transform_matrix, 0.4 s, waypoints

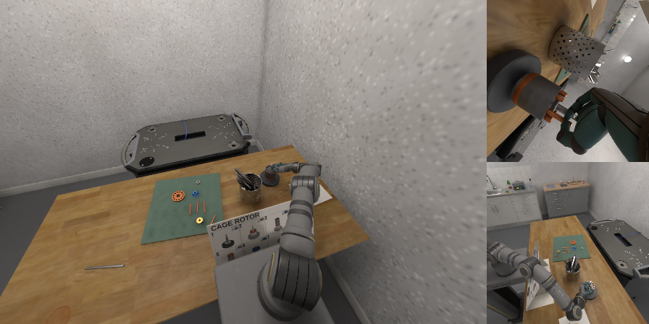R 594 -244 131, 93 13 -35, -13 99 1, 0, tips 14 30 90, 16 46 92, 5 38 52. Base. Camera 17 133 818, 67 -21 -71, -30 -95 0
matrix: -0.350 -0.130 0.928 0.594 -0.037 0.991 0.125 -0.244 -0.936 0.010 -0.352 0.131; gripper: 0.000; thumb: 0.014 0.030 0.090; index: 0.016 0.046 0.092; middle: 0.005 0.038 0.052
base: 0.000 0.000 0.000

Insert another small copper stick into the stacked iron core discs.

matrix: -0.350 -0.130 0.928 0.594 -0.036 0.991 0.125 -0.244 -0.936 0.010 -0.352 0.131; gripper: 0.005; thumb: 0.014 0.025 0.090; index: 0.015 0.052 0.091; middle: 0.005 0.038 0.054
